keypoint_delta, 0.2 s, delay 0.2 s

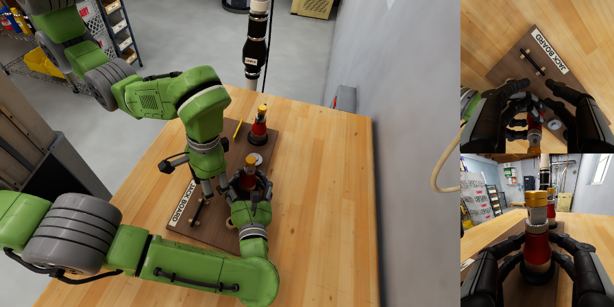R 56 525 326, -1 19 98, 100 -1 1, 27, tips 19 -21 146, 18 22 146, -18 29 146, -18 -29 146. L -43 474 279, 0 100 0, -46 0 89, 23, tips 19 20 146, 18 -20 146, -18 -20 146, -18 20 147. Base. Camera 589, 1 79 61, 100 -2 0

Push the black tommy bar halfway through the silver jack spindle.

R500500500516500500485500500t500509497i500487496m500489498r500513497 L488513483488500496513500503t500500500i500499500m500500500r500500500 B500500500
